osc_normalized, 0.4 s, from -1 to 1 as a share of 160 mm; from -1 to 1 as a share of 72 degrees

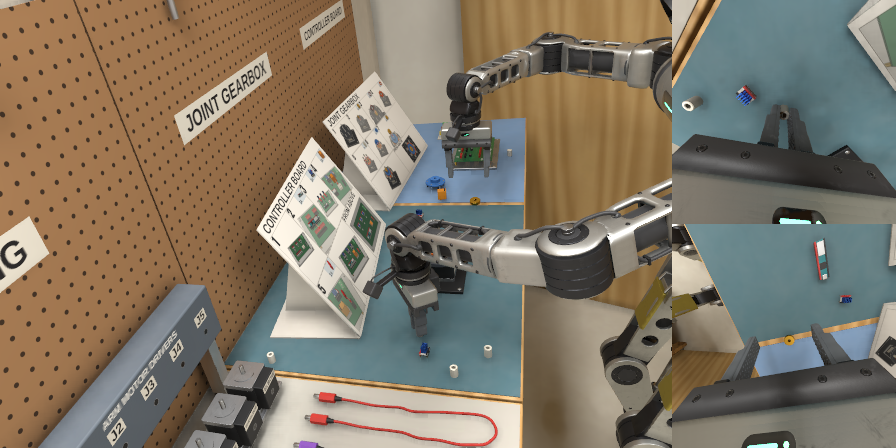R 471 -200 133, 0 0 -100, 100 -5 0, 73. L 550 229 24, 0 0 -100, 50 -87 0, 12. Base. Camera 388 990 728, 30 -81 -50, -95 -25 -18

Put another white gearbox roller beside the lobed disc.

[0.000, 0.000, 0.000, 0.000, 0.000, 0.000, -0.33, -0.006, -0.128, 0.415, 0.000, 0.000, 0.000, 1.00, 0.000, 0.000, 0.000]
